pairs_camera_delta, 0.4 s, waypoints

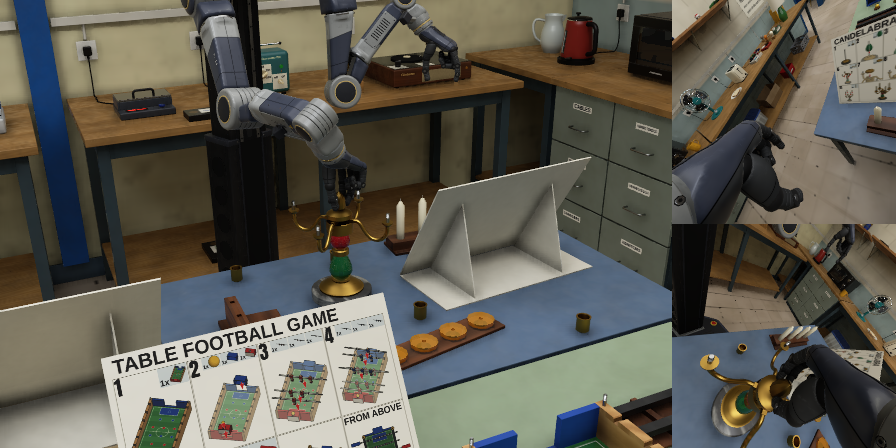R 8 -47 1611, 3 92 39, 49 -35 80, 21, tips 15 29 123, 23 66 124, 6 64 123, -10 40 64, -21 39 57. L 294 -410 2094, 3 92 39, -96 -8 28, 43, tips 15 -7 124, 15 -87 126, 6 -44 74, -10 -40 66, -21 -39 60. Base. Camera 811, -3 -92 -39

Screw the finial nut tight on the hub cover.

R: position x=+1 y=-1 z=+1 rotation rx=+0.8 ry=+20.3 rz=+8.7 grip=-16 thumb thumb_x=+2 thumb_y=+17 thumb_z=-5 index index_x=-1 index_y=-9 index_z=-2 middle middle_x=+0 middle_y=-6 middle_z=-1 ring ring_x=+0 ring_y=+0 ring_z=-5 little little_x=+1 little_y=+0 little_z=-3 | L: position x=+0 y=+0 z=+1 rotation rx=-0.1 ry=+0.0 rz=+0.0 thumb thumb_x=+0 thumb_y=+0 thumb_z=+0 index index_x=+0 index_y=+0 index_z=+0 middle middle_x=+0 middle_y=+0 middle_z=+0 ring ring_x=+0 ring_y=+0 ring_z=+0 little little_x=+0 little_y=+0 little_z=+0 | base forward=+0 left=+0 turn_left=+0.0
